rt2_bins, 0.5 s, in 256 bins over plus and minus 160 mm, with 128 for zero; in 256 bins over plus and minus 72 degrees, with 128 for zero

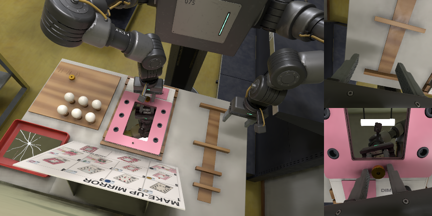R 352 -151 44, 0 0 -100, 16 -99 0, 36. L 420 201 132, 0 0 -100, -5 -100 0, 74. Base. Camera 779 -81 767, -48 0 -88, -18 98 10

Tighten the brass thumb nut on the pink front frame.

0 128 128 128 128 128 123 255 128 128 128 128 128 128 83 128 128 128
